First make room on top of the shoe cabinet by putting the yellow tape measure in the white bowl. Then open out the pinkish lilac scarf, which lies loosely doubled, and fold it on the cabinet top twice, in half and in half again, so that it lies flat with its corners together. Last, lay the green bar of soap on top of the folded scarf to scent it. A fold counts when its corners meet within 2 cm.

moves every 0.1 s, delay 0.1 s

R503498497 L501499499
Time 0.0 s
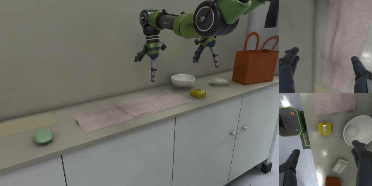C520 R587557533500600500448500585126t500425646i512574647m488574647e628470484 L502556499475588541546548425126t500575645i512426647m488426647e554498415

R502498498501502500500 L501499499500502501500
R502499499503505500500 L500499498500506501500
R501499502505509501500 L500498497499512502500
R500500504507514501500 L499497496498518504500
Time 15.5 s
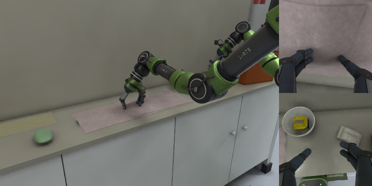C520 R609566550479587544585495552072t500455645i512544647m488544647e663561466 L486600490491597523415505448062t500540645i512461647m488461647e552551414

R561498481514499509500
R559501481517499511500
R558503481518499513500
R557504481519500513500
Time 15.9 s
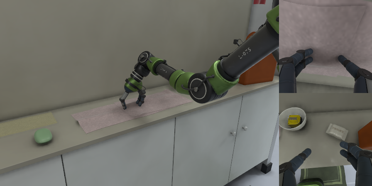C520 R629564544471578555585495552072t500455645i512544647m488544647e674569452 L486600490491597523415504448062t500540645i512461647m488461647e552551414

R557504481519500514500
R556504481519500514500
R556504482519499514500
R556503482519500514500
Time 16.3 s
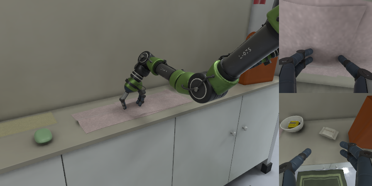C520 R648565538460559570586497552072t500455645i512544647m488544647e682575433 L486600490491597523415505448062t500540645i512461647m488461647e552551414

R555504482519500513500
R552504483518500513500
R543503486515500511500
R533502489511500508500
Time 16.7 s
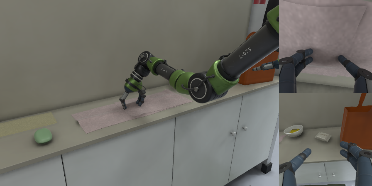C520 R666566533452536580585499552072t500455645i512544647m488544647e682576421 L486600490491597523415504448062t500540645i512461647m488461647e552551414

R519501494507500505500
Li500501500
R503500498
hold
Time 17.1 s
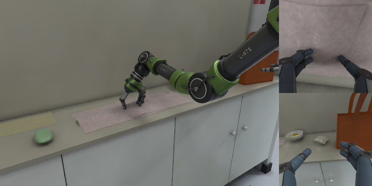C520 R674567530449524583585500552072t500455645i512544647m488544647e681576418 L486600490491597523415504448062t500540645i512461647m488461647e552551414

Lt500500501
hold
hold
hold
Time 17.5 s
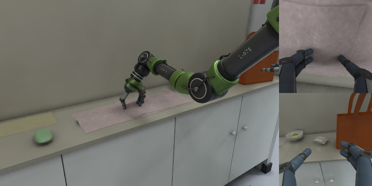C520 R674567530449524583585500552072t500455645i512544647m488544647e681576418 L486600490491597523415504448062t500540646i512461647m488461647e552551414

R498500500 Li500499500
R498500501
hold
Lt500500499
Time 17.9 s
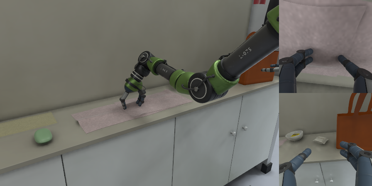C520 R674567530449524583585500552072t500455645i512544647m488544647e681576418 L486600490491597523415504448062t500540646i512461647m488461647e552551414

hold
hold
hold
L501502499
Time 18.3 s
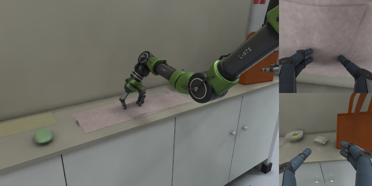C520 R674567531449524583585500552072t500455645i512544647m488544647e681576418 L486600490491597523415504448062t500540645i512461646m488461647e552551414

L501503499
L501504499
hold
Li500500501
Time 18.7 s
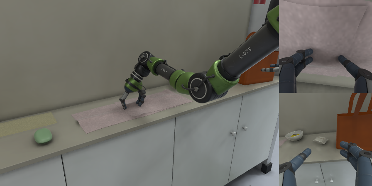C520 R674567531449524583585500552072t500455645i512544647m488544647e681576418 L486600490491597523415504448062t500540645i512461646m488461647e552551414

hold
Lt500499501
hold
L500503499t500495500i500505500m500505500
L500503499t500495500
L500502499501500499500m500505500
Lt500495500i500505500m500505500
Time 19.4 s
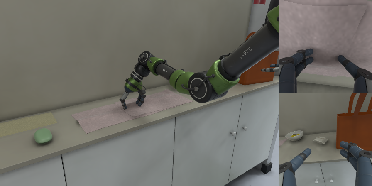C520 R674567531449524583585500552072t500455645i512544647m488544647e681576418 L486600490491597523415504448058t500538645i512462646m488464647e552551414

Lt500495500i500505500m500505500
Lt500495500i500505500m500505500
Lt500495500i500505500m500505500
L501502499500500499500t500495500i500505500m500505500
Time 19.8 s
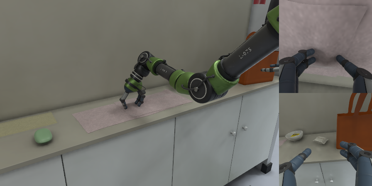C520 R674567531449524583585500552072t500455645i512544647m488544647e681576418 L486600490491597524415505448051t500535645i512465647m488469647e552551414

Lt500495500i500505500m500505500
L500502499501500498500t500495500i500505500m500505500
Lt500495500i500505500m500505500
L500502499501500498500t500495500i500505500m500505500
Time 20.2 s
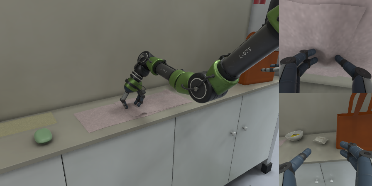C520 R674567531449524583585500552072t500455645i512544647m488544647e681576418 L486600490492597524415506448043t500532645i512468647m488474647e552551414

L501502499501500498500t500495500i500505500m500505500
L501503499501500498500t500495500i500505500m500505500
L501503499501500498500t500495500i500505500m500505500
L502503499502500497500t500495500i500505500m500505500
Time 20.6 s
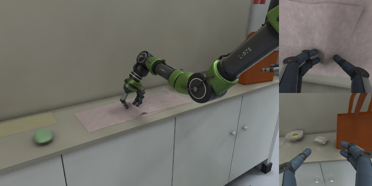C520 R674567531449524583585500552072t500455645i512544647m488544647e681576418 L485600490493597524415507448034t500527645i512474647m488480647e551551414

Lt500495500i500505500m500505500
Lt500495500i500505500m500505500
L501503499501500498500t500496500i500505500m500506500
L501503499501500497500t500496501i500505500m500506500
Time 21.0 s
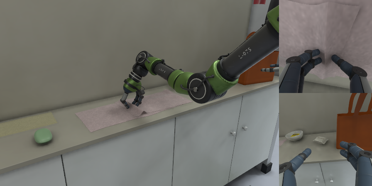C520 R674567530449524583585500552072t500455645i512544647m488544647e681576418 L485600490495596526415509448024t500523645i512479647m488485647e551551413

Lt500496501i500505500
Lt500495500i500505500
Lt500494500i500505500
Lt500494500i500505500
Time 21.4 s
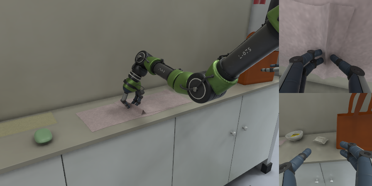C520 R674567530449524583585500552072t500455645i512544647m488544647e681576418 L485600490496596527415511448016t500520646i512485647m488489647e551551413

Lt500495500i500505500
Lt500495500
Lt500495498i500504498m500504498
Lt500488495i500510496m500510496
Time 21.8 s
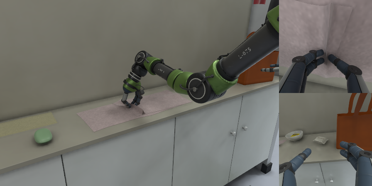C520 R674567531449524583585500552072t500455645i512544647m488544647e681576418 L485600490497596527415512448008t500515646i512488647m488491647e551551413

Lt500483492i500514494m500515494
Lt500487494m500511496
Li500510496
L500501498t500491496i500508497m500508497
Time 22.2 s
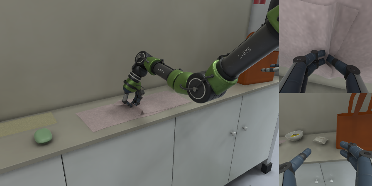C520 R674567531449524583585500552072t500455645i512544647m488544647e681576418 L486600491497596527415512448000t500509643i512493645m488495645e551551413

Lt500493497i500507498m500507497
Li500506498m500506497
Lt500494498m500506498
Lt500495498i500505498m500505498
Li500505499
L500500499t500496498i500504499m500504498
L502496500
L504490501500501501500t500496499m500504499
L508480503499501502500
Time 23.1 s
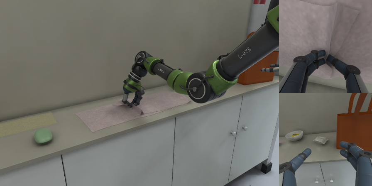C520 R674567531449524583585500552072t500455645i512544647m488544647e681576418 L486600490497596527415512448000t500509644i512493645m488495645e551551413

L511472504499500503500i500503499
L513467505498500503500t500497499
L513468505t500498500i500502500m500503499
L510473504499500502500t500499500i500501500m500502499
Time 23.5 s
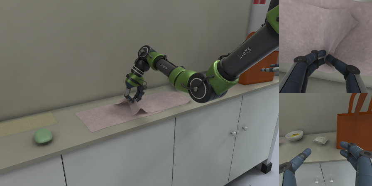C520 R674567531449524583585500552072t500455645i512544647m488544647e681576418 L489593492495597526415509448000t500509644i512493646m488495646e552551414

L507481503t500500501m500501500
L504489502499500501500i500501500
hold
hold
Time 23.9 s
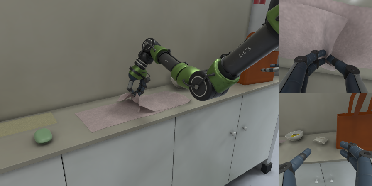C520 R674567531449524583585500552072t500455645i512544647m488544647e681576418 L491586493493597525415507448000t500510645i512493646m488495646e553550416

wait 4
L499499499
hold
hold
hold
L507495502
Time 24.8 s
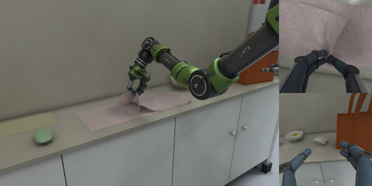C520 R674567531449524583585500552072t500455645i512544647m488544647e681576418 L491585493493597524415507448000t500510645i512493646m488495646e553550417

L517490506501500500500
L531481513501500499500
L543474519501500498500
L552469524501500498500
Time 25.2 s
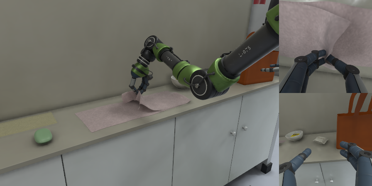C520 R674567531449524583585500552072t500455645i512544647m488544647e681576418 L496583495493597524415507448000t500510645i512493646m488495646e555550418

L557468526501500498500
L559473527502500497500
L560479528502500497500
L562487528502500496500
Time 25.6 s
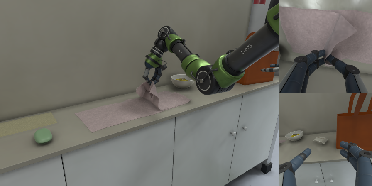C520 R674567531449524583585500552072t500455645i512544647m488544647e681576418 L513573504495596526415510448000t500510645i512493646m488495646e561547423

L563492529502500495500
L564496530503500495500
L564497530503500495500
L564498530503500495500
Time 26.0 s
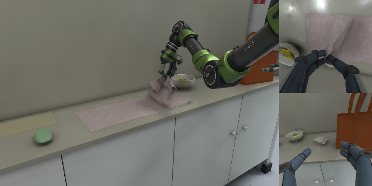C520 R674567531449524583585500552072t500455645i512544647m488544647e681576418 L534570514500596528416515448000t500510645i512493646m488495646e569545429

L564497529503501494500
L565499529504501493500
L564499529505500492500
L564501528506500491500
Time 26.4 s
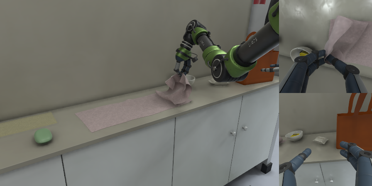C520 R674567531449524583585500552072t500455645i512544647m488544647e681576418 L555569524505595531417521449000t500510645i512493646m488495646e577540434

L564501528506500491500
L564502528506500490500
L564501528507500490500
L562503527507500490500
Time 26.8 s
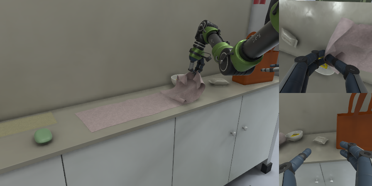C520 R674567531449524583585500552072t500455645i512544647m488544647e681576418 L577570534514592537419532451000t500510645i512493646m488495646e585535438

L560504526507500489500
L557507524507500489500
L553510522507500488500
L550512521508500488500
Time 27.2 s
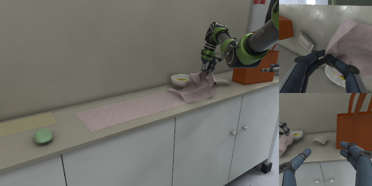C520 R674567531449524583585500552072t500455645i512544647m488544647e681576418 L597572543525587543424545453000t500510645i512493646m488495646e592530442

L549514520508500487500
L548514520508500487500
L546513519508500488500
L538510515507501490500
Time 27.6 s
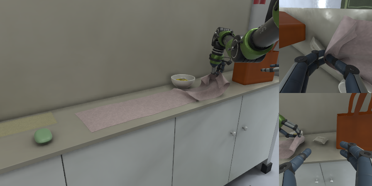C520 R674567531449524583585500552072t500455645i512544647m488544647e681576418 L614576550536579550431559457000t500510645i512493646m488495646e596525444

L528508511505500493500
L516504506503500495500
hold
L502499499501500499500
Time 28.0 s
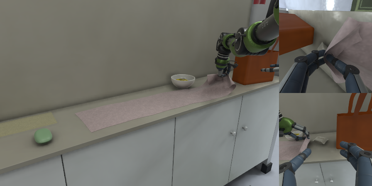C520 R674567531449524583585500552072t500455645i512544647m488544647e681576418 L625579555543572555437567461000t500510646i512493646m488495646e599519446

hold
hold
hold
hold
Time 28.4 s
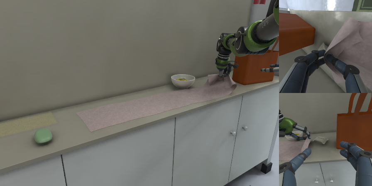C520 R674567531449524583585500552072t500455645i512544647m488544647e681576418 L626580556544571555438568462000t500510646i512493646m488495646e600518446

hold
hold
L499498497
hold
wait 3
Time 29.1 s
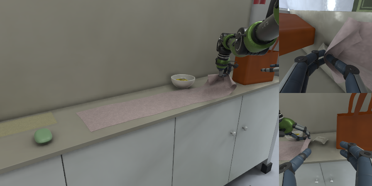C520 R674567531449524583585500552072t500455645i512544647m488544647e681576418 L626579556544571555438568462000t500510646i512493646m488495646e600519446

L492496494499500502500
L482492490497500505500
L467487483495500509500
L455482478493500512500
L447480474491500514500
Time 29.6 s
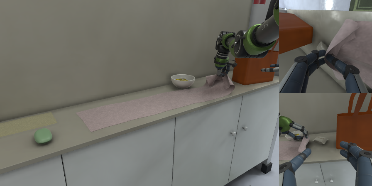C520 R674567531449524583585500552072t500455645i512544647m488544647e681576418 L621578553540574553434564460000t500510645i512493646m488495646e598522445

L443479471491500515500
L440482470491500514500
L439486469493500513500
L438490468494499512500
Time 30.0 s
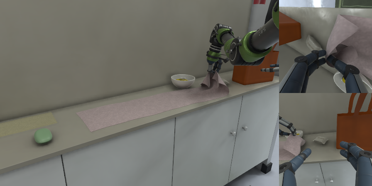C520 R674567531449524583585500552072t500455645i512544647m488544647e681576418 L603572545528584546425549455000t500510646i512493646m488495646e593529442

L438492467495499511500
L437494467495499511500
L437494467496499510500
L437495468496499510500
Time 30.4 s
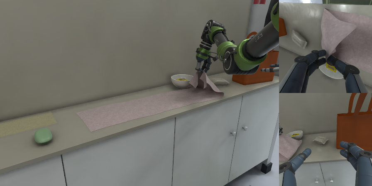C520 R674567531449524583585500552072t500455645i512544647m488544647e681576418 L582569535516590541420536452000t500510646i512493646m488495646e587536437

L437495468496499510500
L437495467496499509500
L438494467496500508500
L438494466496500506500
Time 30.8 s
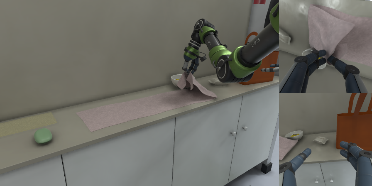C520 R674567531449524583585500552072t500455645i512544647m488544647e681576418 L561568525506593537417526450000t500510646i512493646m488495646e580542433

L438494466497500504500
L438495465497500503500
L438495465497500502500
L438495465497500502500
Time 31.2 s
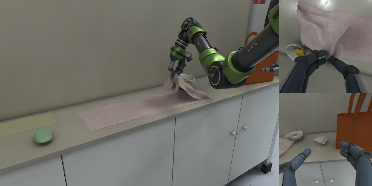C520 R674567531449524583585500552072t500455645i512544647m488544647e681576418 L541566514501594534416519449000t500510646i512493646m488495646e572546428

L438494466497500502500
L439494465497500502500
L439494465497500502500
L439495465497500502500
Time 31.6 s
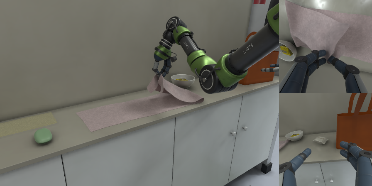C520 R674567531449524583585500552072t500455645i512544647m488544647e681576418 L520564504500595530416516449000t500510646i512493646m488495646e563548424

L438495465497500502500
L438497465
L439499465498500502500
L439501464
